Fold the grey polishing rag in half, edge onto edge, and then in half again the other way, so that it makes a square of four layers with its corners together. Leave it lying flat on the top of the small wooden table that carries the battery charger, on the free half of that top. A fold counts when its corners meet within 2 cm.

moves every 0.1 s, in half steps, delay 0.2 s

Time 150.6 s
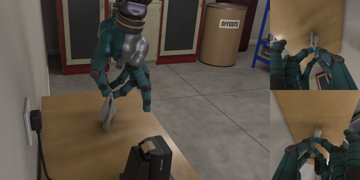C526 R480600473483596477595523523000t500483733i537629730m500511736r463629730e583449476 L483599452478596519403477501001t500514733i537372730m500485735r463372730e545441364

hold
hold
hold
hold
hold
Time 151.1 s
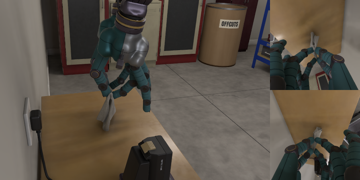C526 R480600473483596477595523523000t500483733i537629730m500511736r463629730e583449476 L483599452478596519403477501001t500514733i537372730m500485735r463372730e545441364

hold
hold
hold
hold
hold
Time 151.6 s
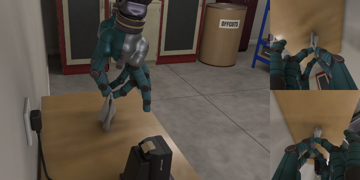C526 R480600473483596477595523523000t500483733i537629730m500511736r463629730e583449476 L483599452478596519403477501001t500514733i537372730m500485735r463372730e545441364

hold
hold
hold
hold
hold
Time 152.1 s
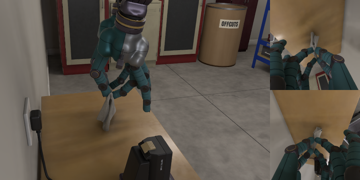C526 R480600473483596477595523523000t500483733i537629730m500511736r463629730e583449476 L483599452478596519403477501001t500514733i537372730m500485735r463372730e545441364

hold
hold
hold
hold
hold
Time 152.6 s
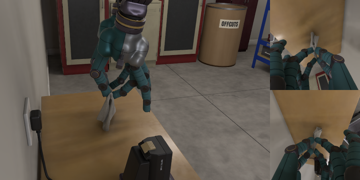C526 R480600473483596477595523523000t500483733i537629730m500511736r463629730e583449476 L483599452478596519403477501001t500514733i537372730m500485735r463372730e545441364

hold
hold
hold
hold
hold
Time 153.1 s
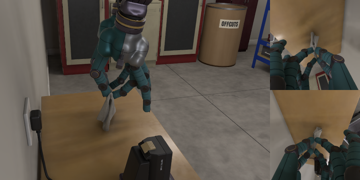C526 R480600473483596477595523523000t500483733i537629730m500511736r463629730e583449476 L483599452478596519403477501001t500514733i537372730m500485735r463372730e545441364

hold
hold
hold
hold
hold
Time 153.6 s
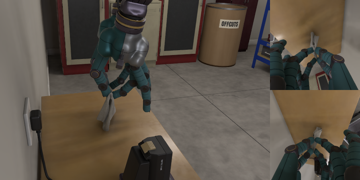C526 R480600473483596477595523523000t500483733i537629730m500511736r463629730e583449476 L483599452478596519403477501001t500514733i537372730m500485735r463372730e545441364

hold
hold
hold
hold
hold
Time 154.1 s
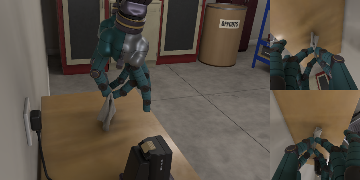C526 R480600473483596477595523523000t500483733i537629730m500511736r463629730e583449476 L483599452478596519403477501001t500514733i537372730m500485735r463372730e545441364

hold
hold
hold
hold
hold
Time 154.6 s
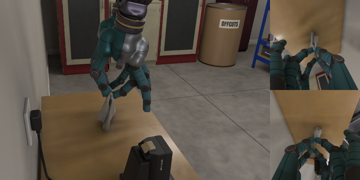C526 R480600473483596477595523523000t500483733i537629730m500511736r463629730e583449476 L483599452478596519403477501001t500514733i537372730m500485735r463372730e545441364

hold
hold
hold
hold
hold
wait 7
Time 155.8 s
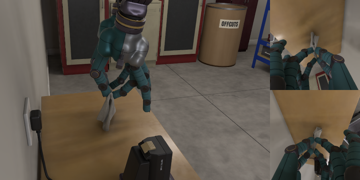C526 R480600473483596477595523523000t500483733i537629730m500511736r463629730e583449476 L483599452478596519403477501001t500514733i537372730m500485735r463372730e545441364

hold
hold
hold
hold
hold
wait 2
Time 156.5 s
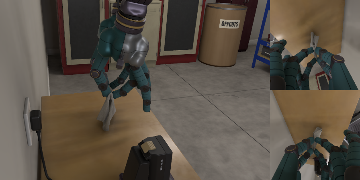C526 R480600473483596477595523523000t500483733i537629730m500511736r463629730e583449476 L483599452478596519403477501001t500514733i537372730m500485735r463372730e545441364

hold
hold
hold
hold
hold
hold
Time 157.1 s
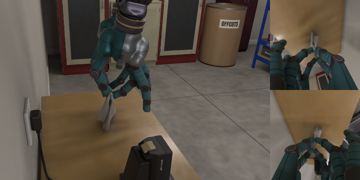C526 R480600473483596477595523523000t500483733i537629730m500511736r463629730e583449476 L483599452478596519403477501001t500514733i537372730m500485735r463372730e545441364

hold
hold
hold
hold
hold
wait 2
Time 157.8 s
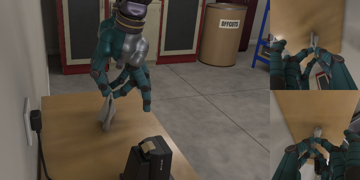C526 R480600473483596477595523523000t500483733i537629730m500511736r463629730e583449476 L483599452478596519403477501001t500514733i537372730m500485735r463372730e545441364

hold
hold
hold
hold
hold
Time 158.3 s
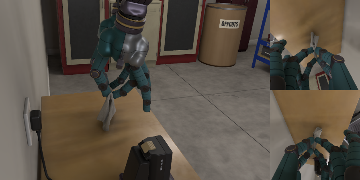C526 R480600473483596477595523523000t500483733i537629730m500511736r463629730e583449476 L483599452478596519403477501001t500514733i537372730m500485735r463372730e545441364

R502500501 L504498501
R504502501 L504502501
R511504501 L511504501
R519504503 L519504503
R528506505 L528506505
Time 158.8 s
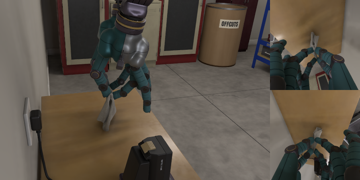C526 R480601473483596477595522524000t500483733i537629730m500511736r463629730e583449476 L483600452478596519403477501001t500514733i537372730m500485735r463372730e544442364

R533508505 L535508505
R537514506t500509496i500499501r500499501 L538514504499500498500m500511496
R539520506501500498500t500508497 L539520506i500501501r500501501
R539528506501500496500 L539528506501500496500m500510496
R537534504500500494500 L537534504500500494500
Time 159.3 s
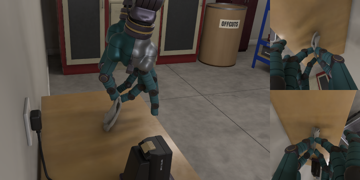C526 R488605474483596477594523523000t500483733i537629730m500511736r463629730e584446477 L490603453478596519403478501001t500514733i537372730m500485735r463372730e545441366

R533538505500500492500 L535538505500500492500m500511496
R529538506502500491500 L532540503500500492500m500510496
R526536505502500491500 L526538503502500491500i500499499r500499499
R523534502502498491500 L521536502502500491500m500511496
R518530503502500491500 L517532501502500491500t500491496i500501500m500512495r500501500e477546492
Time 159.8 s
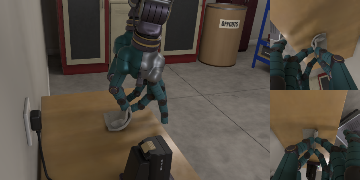C526 R496615475488597478596517524000t500483733i537628731m500511736r463628731e583449478 L499614454484597519401483500001t500514733i537373731m500485735r463373731e541445369

R513528503502500491500r500501499 L515530502500500492500t500492496m500510496e479544491
R513522501500500494500t500509496r500500499 L513524501500500494500m500511496
R509516502501500496500t500508497i500499500r500499500 L511516501m500510496
R507506502 L507504502502500499500t500492497m500511496
Ri500501500r500501500 Li500499500m500510496r500499500
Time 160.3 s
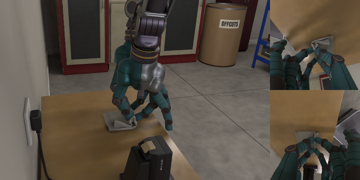C526 R500623476496598478597509524000t500483733i537628731m500511736r463628730e579457476 L502623454491598520400490500001t500514733i537373731m500485735r463373731e536454368

hold
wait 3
L504498499
hold
Ri500500499
hold
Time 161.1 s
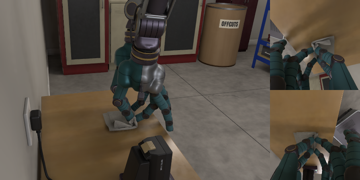C526 R500624476496598479597509524000t500483733i537629731m500511736r463629730e578458475 L503623454491597521400491500001t500514733i537372731m500485735r463372731e536455367

hold
Li500499500
hold
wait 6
R500490500501500502500 L500490500
R494480500499500504500 L494482500499500502500
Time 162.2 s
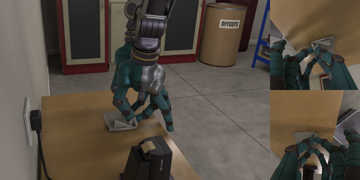C526 R500624476496598479597509524000t500483733i537628730m500511736r463629730e578458475 L503623454491597521400491500001t500514733i537371731m500485735r463372731e536455367

R487468499500500506500 L487468497498500507500
R481458499498500509500 L481460497498500509500
R476454496498500509500 L476454496498500509500
R474454497498500509500 L476454496498500509500
R472456497498500509500 L472454495498500509500
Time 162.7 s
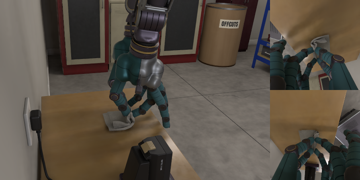C526 R496618475491597478596514524000t500483733i537628730m500511736r463629730e580454476 L499617453486597520401486500001t500514733i537371731m500485735r463372731e538450368

R472456497498500509500 L472456495498500509500
R470458496500500508500 L470458496498500509500
R470460496500500506500 L470460496500500506500
R469468494499500504500 L467464495499500504500t500492497e502502485
R467472495t500509496i500499501r500499500 L467470493i500501500m500511496e500508484
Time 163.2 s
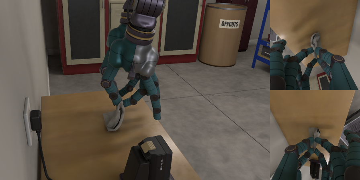C526 R487606474484596477595521524000t500483733i537628730m500511736r463629730e583448476 L489605452479596519402478501001t500514733i537371731m500485735r463372731e544442367

R469478494r500499501 L469478492i500502500r500501500
R472480495t500510496i500498501m500487495r500498501 L469480494t500491496i500502501m500512495r500502501
R474484495t500511496i500497501m500485494r500498501 L474484495t500489496i500502501m500514495r500502501
R479488498t500510496i500497501m500487495r500497501 L479488498t500492497i500502501m500510497r500502501
R485492500t500511496m500485494 L485492498t500491497m500511496
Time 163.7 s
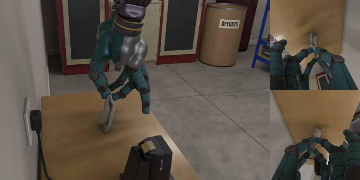C526 R479601472484596477595522524000t500483733i537627731m500511736r463627731e582450475 L481600450479596518402478501001t500514733i537373731m500485735r463373731e544443364

R490494501t500510496i500499501m500487495r500498501 L492492500t500492497i500500499m500510496r500500499
Rt500508497m500489496r500500501 L496494501i500498499r500499499
Ri500502499r500502499 Lr500497499
L502496499501500502500
Ri500503499r500502499 Li500499500
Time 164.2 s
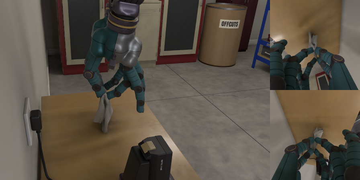C526 R475600472483596477595522524000t500483733i537625732m500511736r463625732e581453474 L478599450479596518402478501001t500514733i537373731m500485735r463374731e544444363

Ri500502499r500502499
hold
hold
hold
Ri500501500
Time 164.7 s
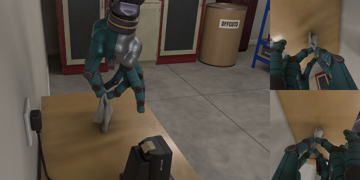C526 R475600472483596477595523524000t500483733i537628731m500511736r463628731e581453474 L478599450478596519403477501001t500514733i537372731m500485735r463372731e544444363

Rr500501500
hold
hold
hold
hold
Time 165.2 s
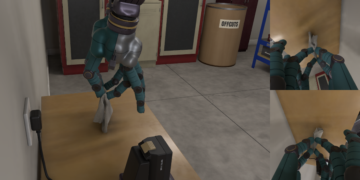C526 R475600472483596477595523524000t500483733i537629730m500511736r463629730e581453474 L478599450478596519403477501001t500514733i537372731m500485735r463372731e544444363

hold
hold
hold
hold
hold
hold
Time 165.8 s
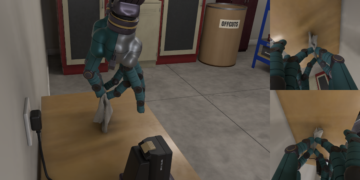C526 R475600472483596477595523524000t500483733i537629730m500511736r463629730e581453474 L478599450478596519403477501001t500514733i537372731m500485735r463372731e544444363

hold
hold
hold
hold
hold
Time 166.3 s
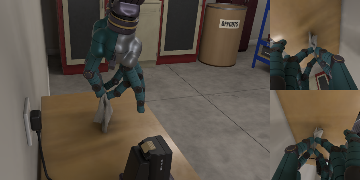C526 R475600472483596477595523524000t500483733i537629730m500511736r463629730e581453474 L478599450478596519403477501001t500514733i537372731m500485735r463372731e544444363

hold
hold
hold
hold
hold
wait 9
